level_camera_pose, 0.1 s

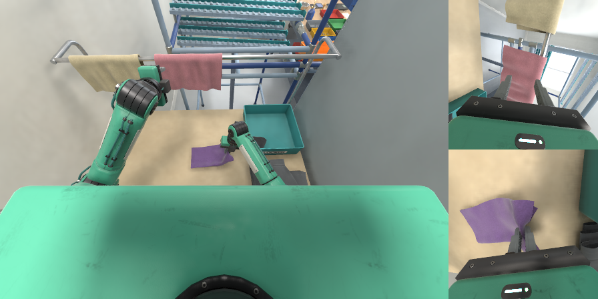R 18 754 387, -22 98 0, 98 22 0, 9. L -217 356 474, -2 41 91, -1 -91 41, 50. Base. Head 0 62. Camera 831, 0 88 47, 100 0 0
R505689347478598500598522500009 L446589369498541591499409541050 B500500500 E500500

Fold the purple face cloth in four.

R503683347477597500597523499007
